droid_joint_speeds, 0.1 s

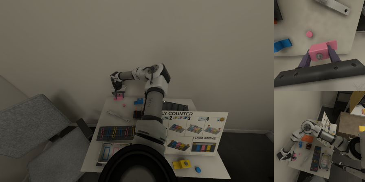R joints 18 105 -122 84 -70 61 -133, 793 167 70, 0 0 -100, -17 99 0, 52. Torso joints 679. Base. Camera 251 2 693, 71 2 -71, 2 -100 0

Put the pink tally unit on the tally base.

[0.44, 0.13, 0.32, 0.40, -0.14, 0.18, 0.63, 0.62, -0.005, 0.000, 0.000, 0.00]
